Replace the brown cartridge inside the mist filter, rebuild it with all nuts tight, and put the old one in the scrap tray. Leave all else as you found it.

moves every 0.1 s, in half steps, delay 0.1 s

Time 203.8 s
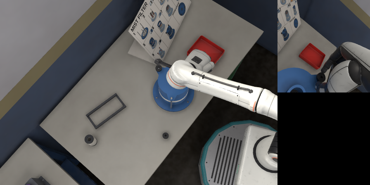C571 R529811376502600499561500579015t522541677i522593678m509561605r486557594l470556584e601728298

hold
Rt500501500i500499500
Rt500505498i500496498m500500499r500500499
Rt500508497i501492497m500500496r500500496l500500497
Rt500511497i501490497m500499495l501501496
Rm500500495r500500496
Rm500500495r500500496l501501496
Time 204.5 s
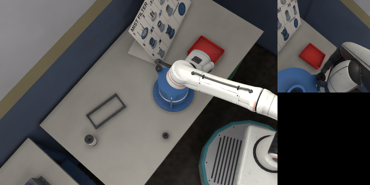C571 R529811376502600499561500579010t522545676i522590677m509561601r486557590l470556581e601728298

Rm500500495r500500496
Rm500500496r500501496l500501497
Rm500500496r500501496l500501497
Rm500500496r500501496l500501497
Rm500500496r500501496l500501497
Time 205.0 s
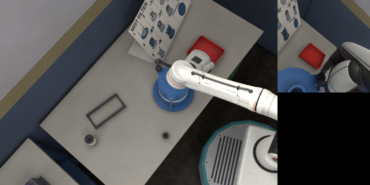C571 R529811376502600499561500579010t522545676i522590678m510562594r486558584l470558576e601728298

Rm500501497l500501497
Rm499501497r499502498
hold
Rm500502499r499502499
hold
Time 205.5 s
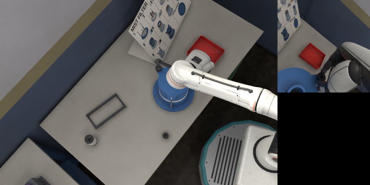C571 R529811376502600499561500579011t522545676i522590678m510564589r486560580l469559573e601728298

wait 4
R502498501502496501500
R502498501500480500500
R502498499500468500500
R502498499500464500500
R502498499500462500500
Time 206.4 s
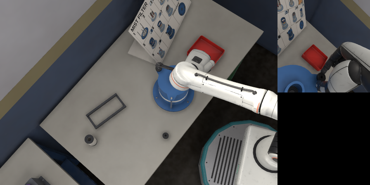C571 R529812376502600499547500588011t521545676i522590678m510564589r486560580l469559573e607727295

R502498499501462502500
R502498499501462502500
R502496499499462502500
R502496501499462502500
R502498501501462502500
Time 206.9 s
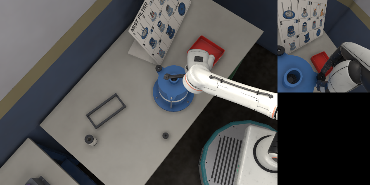C571 R529811376503600499512500599011t521545676i522590678m510564589r486560580l469559573e617726290

R502496499501462502500
R502496499499462502500
R502496501499464502500
R502496501501466502500
R502496499501470502500
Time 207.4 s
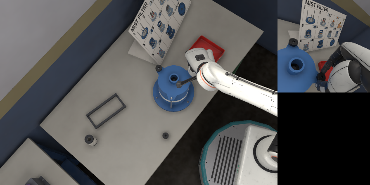C571 R529811376502600500477501597011t521545677i522590678m510564589r486560580l469559573e624726285

R502496499499472502500
R502496501499472502500
R502498501500472500500
R502496501500474500500
R502496501499474502500
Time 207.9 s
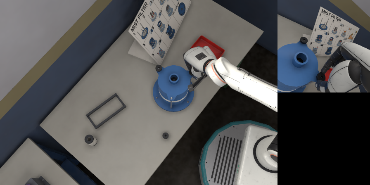C571 R529811376503600501451501587011t522545677i522590678m510564589r486560580l469559573e626726282

R502498499499472502500
R502496501499472502500
R502496501499472502500
R500498500499472502500
R502498501499472502500
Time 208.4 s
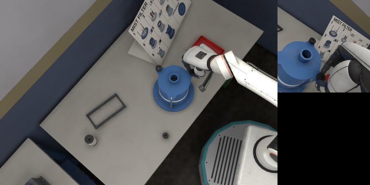C571 R530811375502600501429500571011t522545677i522590678m510564589r486560580l469559573e625726282

R502496501499474502500
R500496500498474501500
R500498500498472499500
R502498501500472500500
R502496501499470502500
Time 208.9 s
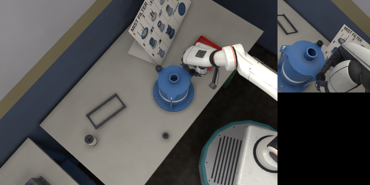C571 R530811375502600502413501550011t522545677i522590678m510564589r486560580l469559573e622726284

R500498500498464501500
R502498501498460501500
R502498501498458501500
R501498498498456499500
R500498500498456499500
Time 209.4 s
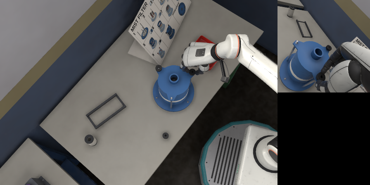C571 R530811375500600502401500516011t522545677i521590678m510564589r486560580l469559573e617726291

R500498500498458499500
R500498500498460499500
R500498500496462499500
R501500498496462499500
R501500498496462499500
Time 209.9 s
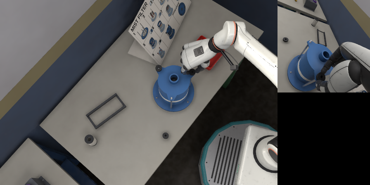C571 R530811376500600503403500477011t522545677i522590678m510564589r486560580l469559573e611727301

R501500498498460499500
R501500498498460499500
R501498498496462499500
R500500500496462499500
R501500498497462497500
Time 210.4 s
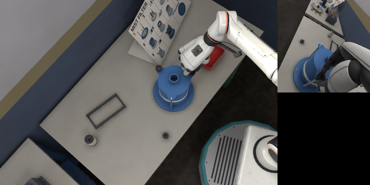C571 R531811376498600502418500443011t522545677i522590678m510564589r486560580l469559573e605730311

R501500498499462498500
R501500498499462498500
R501498498497474497500
hold
hold
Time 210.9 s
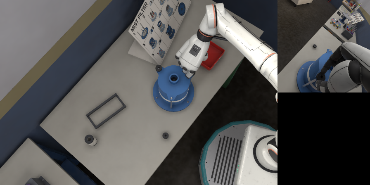C571 R531811376499600501439500421011t522545677i522590678m510564589r486560580l469559573e600733318

R501498498500500500500
hold
R502496499
hold
hold
R502498499
hold
hold
Rt499508498r500501499
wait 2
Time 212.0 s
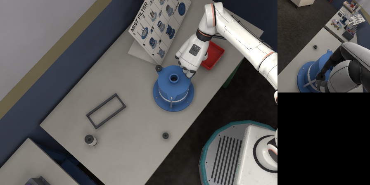C571 R531811376499600501438500421011t521545676i521590678m510564589r486560580l469559572e600733318

hold
hold
hold
Rt501509498
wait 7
Rt501505499i501495499
Rt500501500i500499500
Rt500499500i500501500
Rt500498500i500501500
Rt500498500i500502500
hold
hold
Rt500497500i500499500m500498504r500499502l501498503
Rm500499505r501495505l500499505
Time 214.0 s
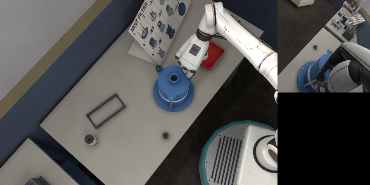C571 R531811376499600501439500421015t521543677i521594678m510564589r486561580l469559572e600733318

Rm499498510r500497509l501496506
Rm499500507r500499505l501498507
Rr500500504l501499506
Rm500500503r500500503
Rm500500503l500500503
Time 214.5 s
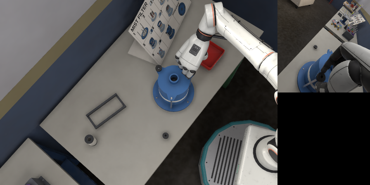C571 R531811376499600501439500421016t521540677i522593678m509562599r486557589l470556582e600733318

Rm500500503r500500503
Rm500500503r500500503
Rm500500503r500500503
Rm500500503
hold
